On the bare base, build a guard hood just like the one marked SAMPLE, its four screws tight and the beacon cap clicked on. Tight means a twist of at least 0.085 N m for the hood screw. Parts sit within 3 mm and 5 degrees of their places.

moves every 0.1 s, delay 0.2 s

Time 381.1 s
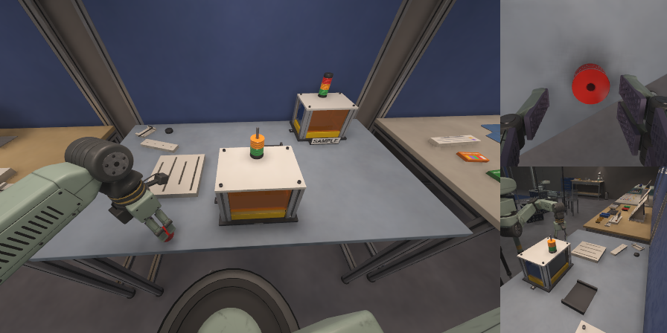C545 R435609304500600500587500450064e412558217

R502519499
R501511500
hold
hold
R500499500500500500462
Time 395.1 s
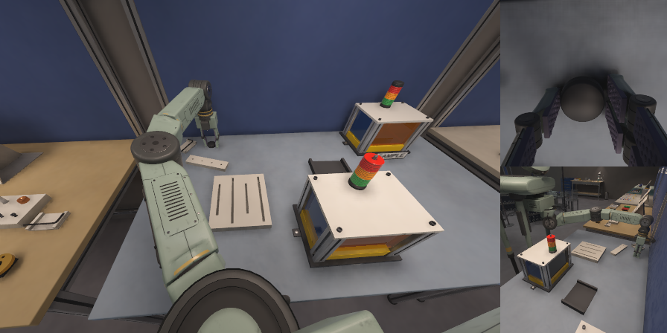C545 R453620414500600501600500501039e447563323

hold
R500500499
R500489499
R500478501
R500469502
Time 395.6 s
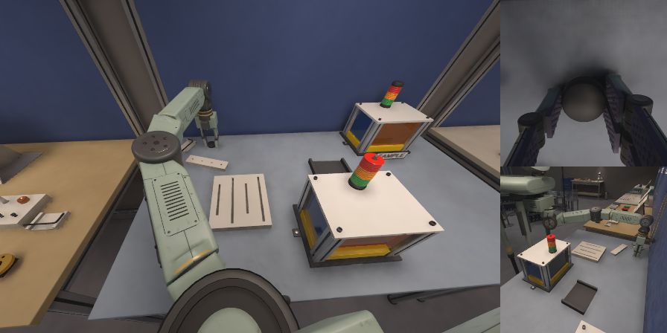C545 R453619413500600501600500501038e447563323

R500469501
R501482502
R500491502
hold
hold
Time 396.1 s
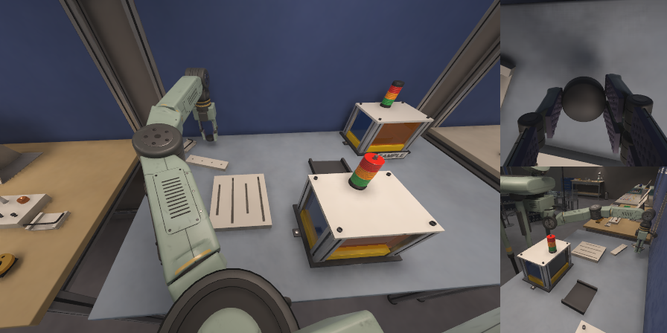C545 R453610413501600500600499502038e450559323

R513484492497505500500
R526473482497511500500
R538468474499514500500
R540467468500515500500
R542463465500517499500
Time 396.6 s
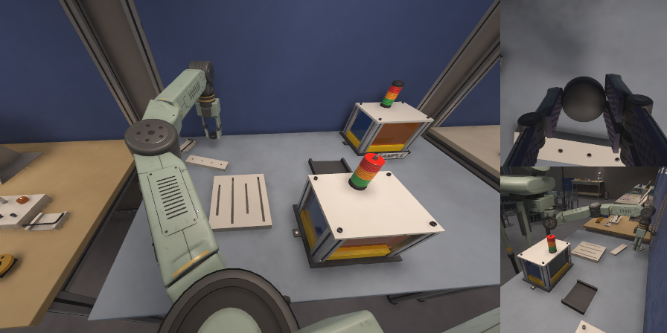C545 R459603409500600498600500492038e449556322

R541462465499517499500
R540464467499516499500
R541465467499517499500
R541464466499517499500
R541463465499516499500
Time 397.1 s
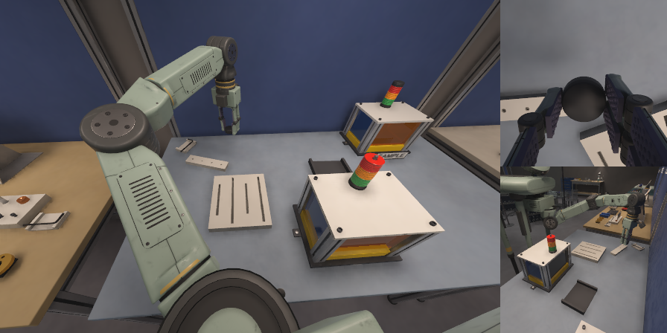C545 R481584391500600499593499463038e443544313

R542462464500517499500
R540464465500517499500
R542466464499517499500
R543470463499517500500
R546477462500518500500
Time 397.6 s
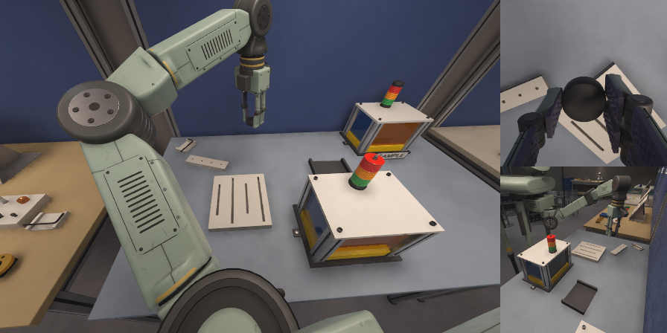C545 R503565373501600498577498436038e446534309

R548483460500519499500
R548487460499519499500e518501512
R548489459499519499500e521505517
R548491459499518500500e524500514
R548491459500518500500
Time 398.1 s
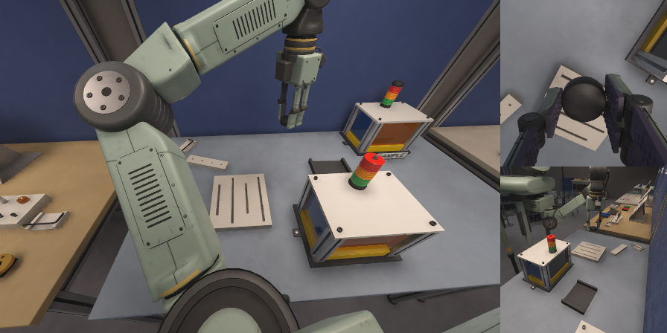C545 R528554353501600498551498414038e454528311

R550491458500519499500
R550491459500519499500
R549491461499518499500
R546492463499517499500e541497508
R538496469500514499500e534501508
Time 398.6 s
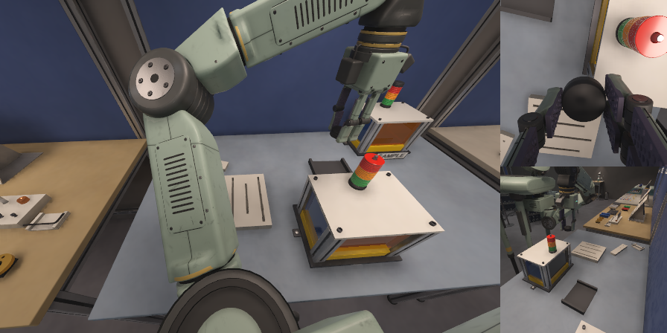C545 R553550332500600498520498402038e470526317

R526501478500510499500
R513502489
hold
hold
hold
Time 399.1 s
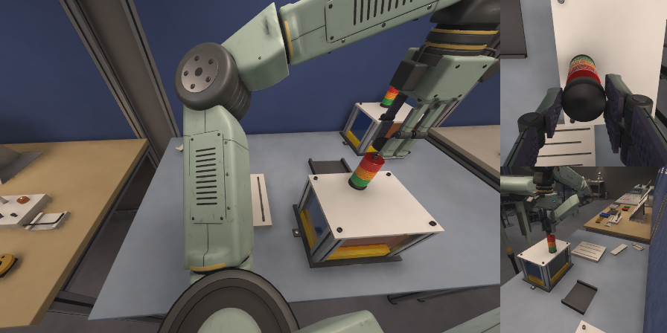C545 R568549319500600497501497400038e486524320

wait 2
R500503500e501504503
R500505500e503509507
R500506500501501501500e503511508
R499507499e503509506
R500507498e501506504
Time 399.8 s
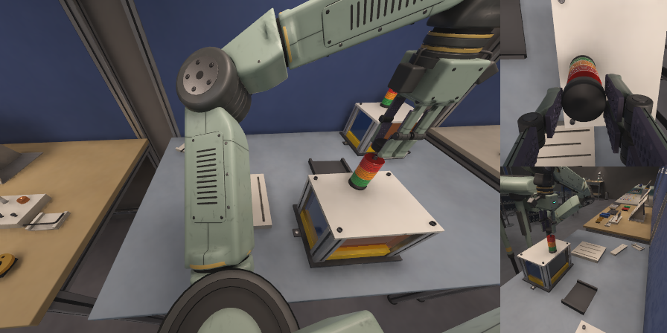C545 R568550320501600497502497400038e486527321

R500507499e499504502
R500507500e499503502
R500507500
R500504500
R500502500
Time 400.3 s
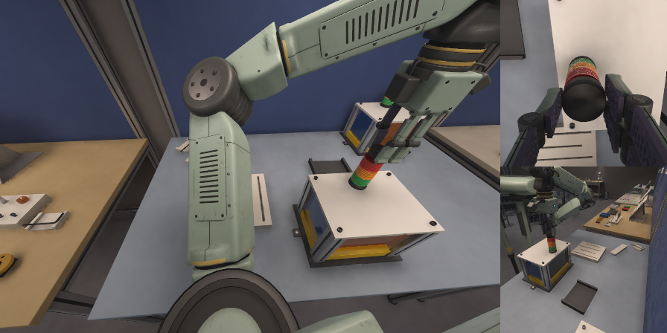C545 R568553319500600498501498400038e486530323

hold
hold
R501502500
R501504500500500501500
R501506500
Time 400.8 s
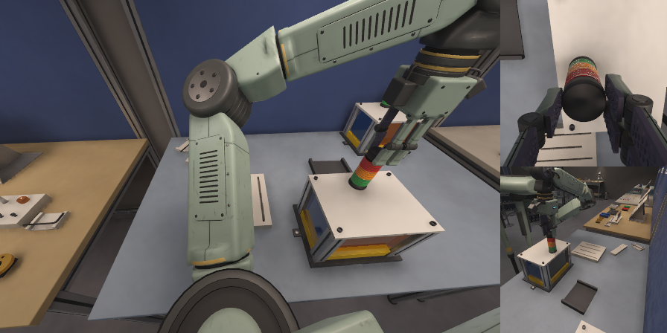C545 R568555319500600498501498400038e486530323

R500506500
R500506500
hold
hold
R501501500
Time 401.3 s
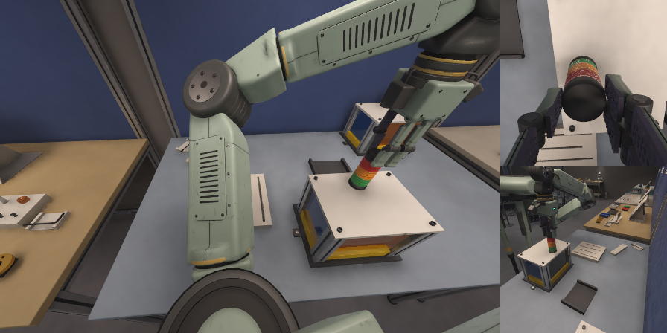C545 R568556319499600498501498400038e486531324

R501496500
hold
hold
R501499500
hold
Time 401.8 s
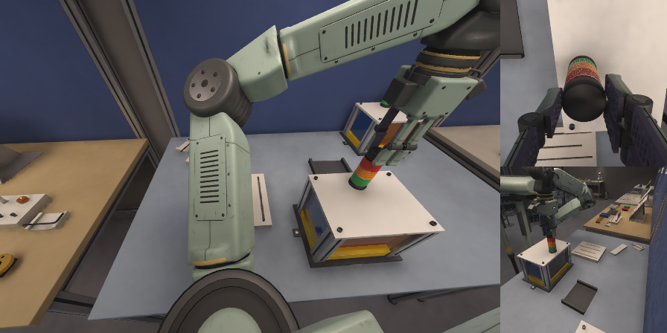C545 R568555319498600498501498400038e486530323

R501499500
R500496500
R500492500
R500490500
R500492500
R500495500
hold
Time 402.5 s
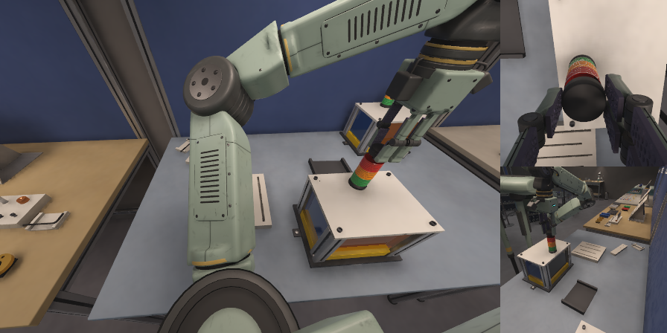C545 R568552319499600498501498400038e487529323

hold
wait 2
R500502500
R500504500
R500506501500500501500
R499506501
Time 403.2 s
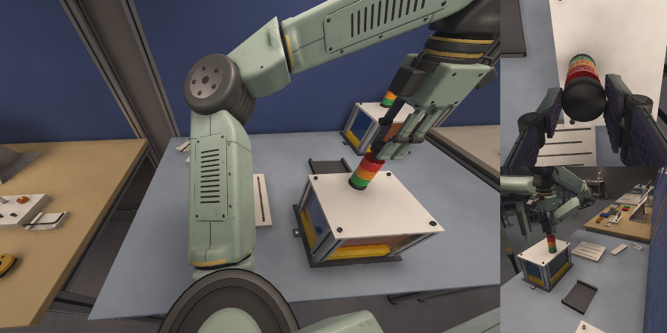C545 R568551319499600498501498400038e487528322

R500507500
R500507500
hold
hold
hold
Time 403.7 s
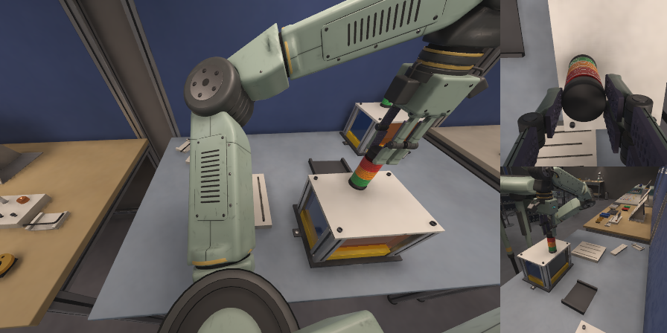C545 R568554319498600498501498400038e487530323

R501502500
R501504500500500501500
R501506501
R500507501
R500507501
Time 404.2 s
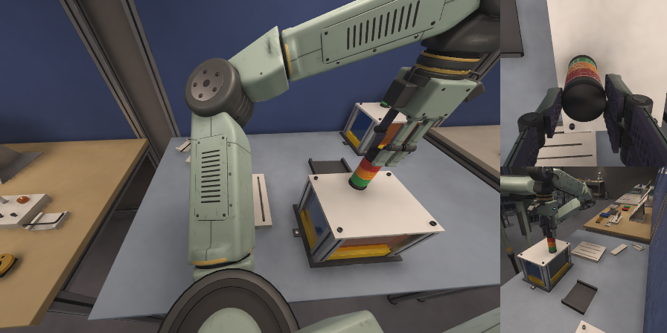C545 R568555319497600498501498400038e487530323

hold
hold
R501501501
R501496501
R501495501
hold
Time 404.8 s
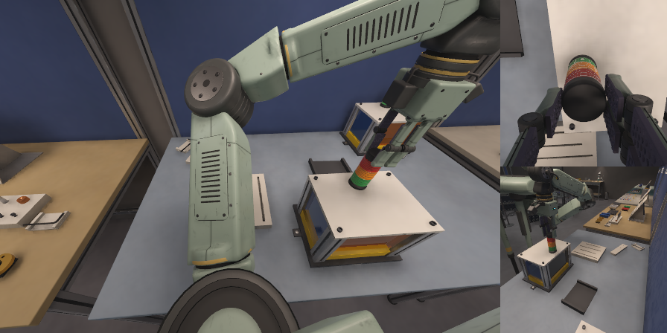C545 R568556319497600498501498400038e487530324

hold
hold
R500496501
R500493501
R500492500
R500493499
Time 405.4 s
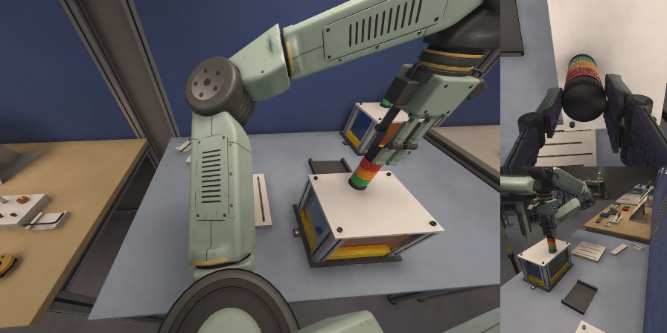C545 R568554319497600498501498400038e487529323

R500495500
hold
hold
hold
R500503499
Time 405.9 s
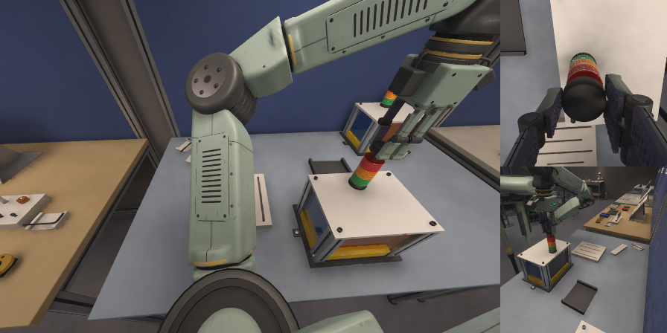C545 R568551320497600498501498400038e488528322

R500506499501500501500
R500508499
R500508499
R500506500
hold
hold
